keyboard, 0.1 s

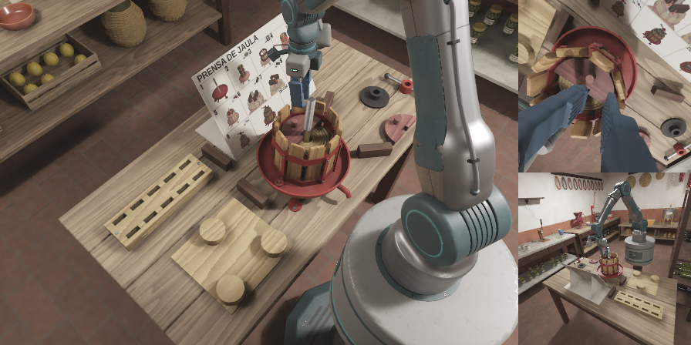R 111 760 749, 8 99 -10, 38 6 92, 24. Base. Camera 1029, 0 83 55, 100 1 0

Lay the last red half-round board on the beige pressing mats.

> d17 w14 z8
